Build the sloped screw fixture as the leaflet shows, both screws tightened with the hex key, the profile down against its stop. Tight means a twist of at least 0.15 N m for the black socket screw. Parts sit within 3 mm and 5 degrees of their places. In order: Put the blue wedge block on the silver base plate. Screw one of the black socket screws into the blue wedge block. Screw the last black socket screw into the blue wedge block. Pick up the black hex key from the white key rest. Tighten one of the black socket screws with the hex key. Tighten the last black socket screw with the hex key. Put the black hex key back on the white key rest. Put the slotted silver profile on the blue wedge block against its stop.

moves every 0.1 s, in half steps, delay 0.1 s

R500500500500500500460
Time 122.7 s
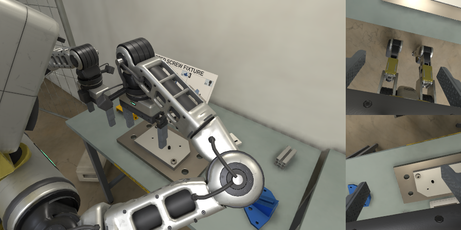C539 R484601351500600500424500565110e527579303 L441619391500600500576500435110e384584430

R505504499500508500460e500496491
R514508499498522499460e499484477
R531518499499548497488e498472455
R548528497498574496500e494458434
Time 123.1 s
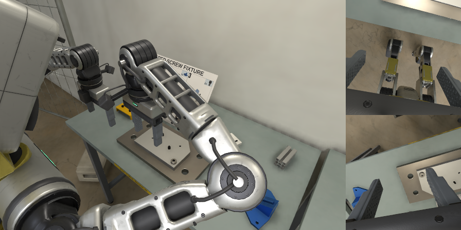C539 R486603350501600499433501574065e527578300 L441619391500600500576500435110e384584430

R560534495498592496500e493466436
R566536496499600495500e499490453
R566540496499602493500
R566540496500604491500
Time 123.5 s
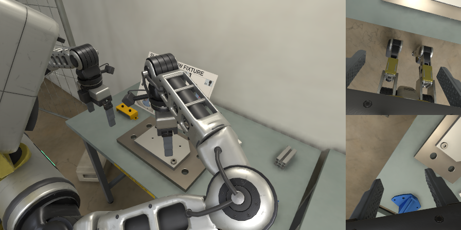C539 R500610350503600496498504600065e526572288 L441619391500600500576500435110e384584430

R567540495501604489500
R566540496501602489500e504510481
R566540496501602489500e502506485
R566538496502604488500e502508488
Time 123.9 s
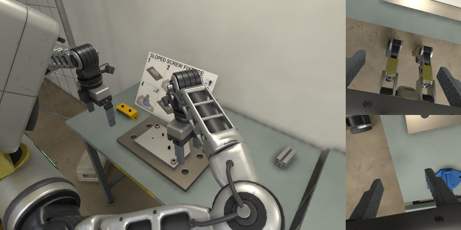C539 R515620349506600493570501571065e527575283 L441619391500600500576500435110e384584430

R566538496505604487500e504512489
R566538496505604487500e504512493
R566540496505602487500e504510498
R566540496506602485500
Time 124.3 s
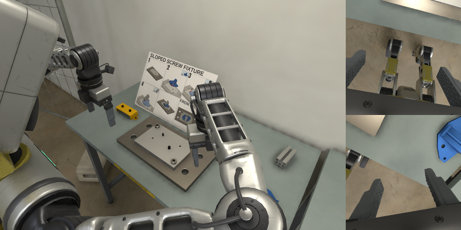C539 R530628348509599490600491498065e528577281 L441619391500600500576500435110e384584430

R567538495507602483500
R567538495507602483500
R566540496507602483500
R565540498508602482500
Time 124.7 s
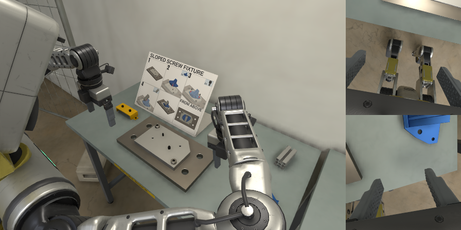C539 R545637347511599487567483428065e529580282 L441619391500600500576500435110e384584430

R566540496509602480500
R566540496512602479500
R566538496512602479500
R566538496512602479500
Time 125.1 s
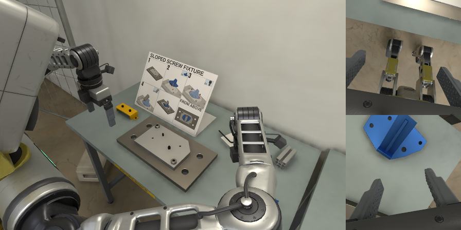C539 R560646346515598484494485401065e530584286 L441619391500600500576500435110e384584430

R562540496512594479500
R559544494511584481500
R543544492508558486500e502514522
R523542492504526493500e501512510
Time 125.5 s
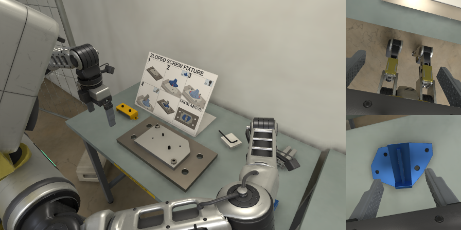C539 R573656345517597481431498427065e531589291 L441619391500600500576500435110e384584430

R507528495
hold
hold
hold
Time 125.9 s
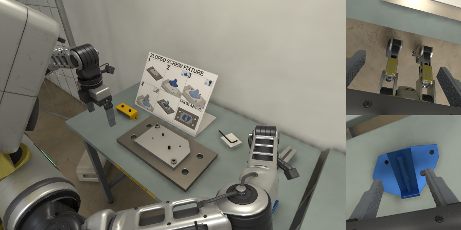C539 R575660344517597481427500432065e531591293 L441619391500600500576500435110e384584430

R500500500
R500502500
R501508498
R504518498
R506532494498502499500
R506544494
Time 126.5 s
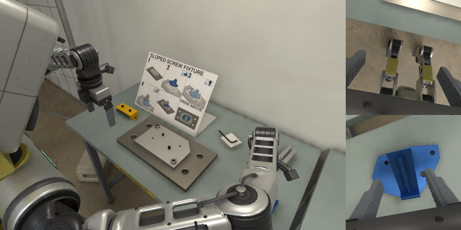C539 R575662344517597482427500431065e531592293 L441619391500600500576500435110e384584430

R507548492
R507546492
R504534493
R502520497
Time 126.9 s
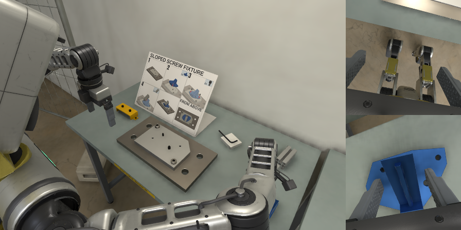C539 R577672342518597481427500432065e532596294 L441619391500600500576500435110e384584430

hold
hold
R500500500500500500460
R500500500500500500460
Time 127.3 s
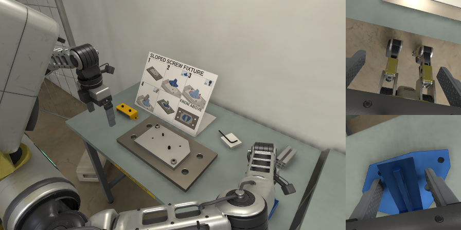C539 R577675342518597481427500432065e532598294 L441619391500600500576500435110e384584430

R500500500500500500460
R500500500500500500461
R500498500
R500488500
R500474500
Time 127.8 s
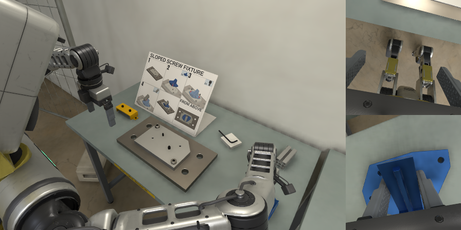C539 R577675342518597481427500432040e532598294 L441619391500600500576500435110e384584430

R502452501
R501440503
R499446502
R497464501
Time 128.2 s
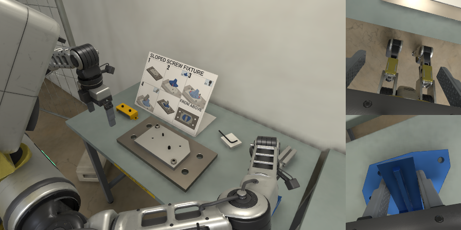C539 R577667341518597481427500432040e532594292 L441619391500600500576500435110e384584430

R499482502
hold
R500496500
hold
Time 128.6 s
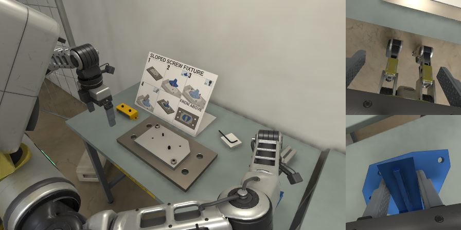C539 R577663342517597481427500432040e532593292 L441619391500600500576500435110e384584430

R496496502501498498500
R484494512502492501500
R467490525501482503500
R443488548501468505500
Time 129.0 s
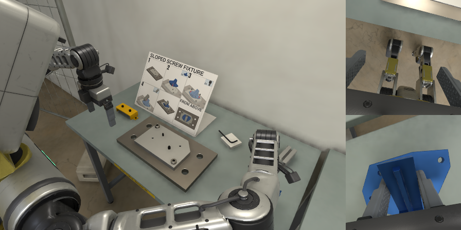C539 R575663343518597482430500429040e532592291 L441619391500600500576500435110e384584430

R423486567502456508500e496484516
R412484574502450508500e495482525
R406484576503448506500e494484527
R405484577504446505500e493488533
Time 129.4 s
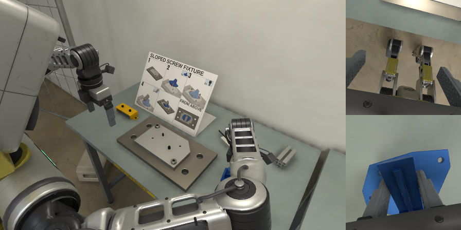C539 R558660358518598489458498409040e531590295 L441618391500600500576500435110e384584430

R405484577502446504500e490490542
R407484578502446504500e487488548
R405484577503446502500
R406484576504448500500
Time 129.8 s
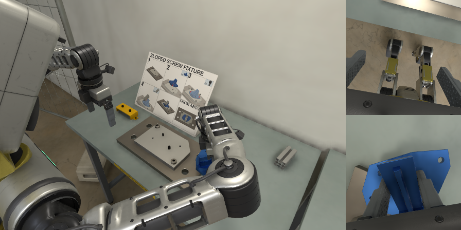C539 R537658375518598499499499400040e529587304 L441619391500600500576500435110e384584430

R406484576503448499500
R407484578504446498500
R407484578505446496500
R408484577503448495500
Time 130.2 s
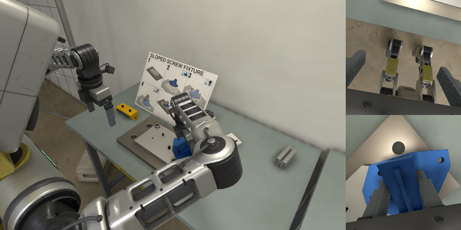C539 R516655392518598509540501408040e524586317 L441619391500600500576500435110e384584430

R409484575503448495500e455490567
R417490570503452495500
R431500560503460495500
R462518538502476497500
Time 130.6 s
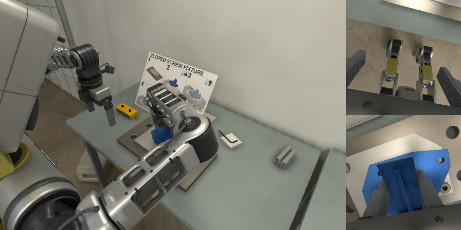C539 R497653408517597517571500430040e514585331 L441619391500600500576500435110e384584430

R492526518
R504516505
hold
R501496498
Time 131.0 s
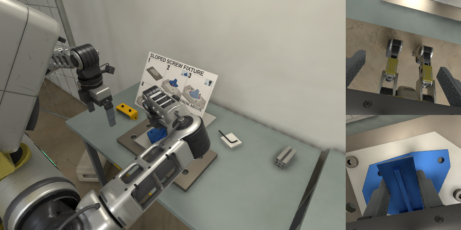C539 R494658412516597519576500435040e511589336 L441619391500600500576500435110e384584430

hold
hold
hold
R500500500
R500506500
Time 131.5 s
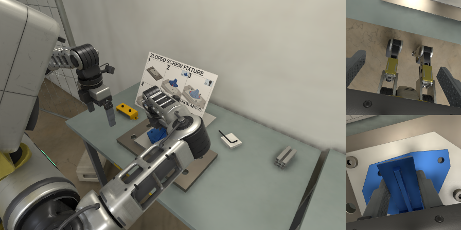C539 R494658412517597519576500435040e511589336 L441619391500600500576500435110e384584430

R499512502
R499516502
R500516500
R500512500
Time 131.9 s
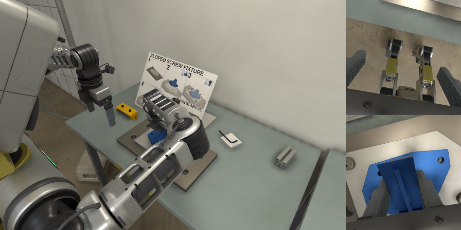C539 R494662413517597519576500435040e511590337 L441619391500600500576500435110e384584430

R498510499
R498510499
R499506497
R499502497
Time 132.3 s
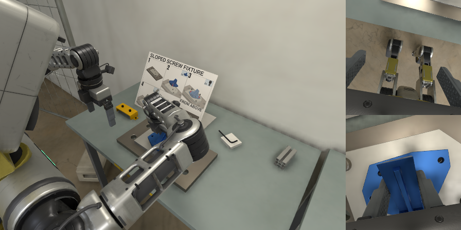C539 R494665413517597519576500435040e511592337 L441619391500600500576500435110e384584430

hold
hold
R500502500500500500516
hold
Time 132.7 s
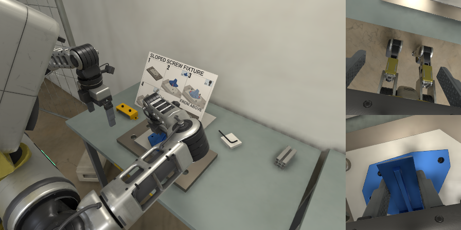C539 R494665413517597519576500435040e511592337 L441619391500600500576500435110e384584430

hold
hold
hold
hold
R498490496
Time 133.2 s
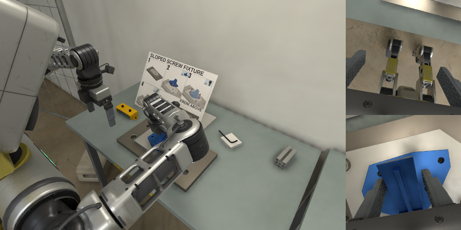C539 R494665413517597519576500435056e511593337 L441619391500600500576500435110e384584430

R496478495
R493456492
R490438490
R490424490
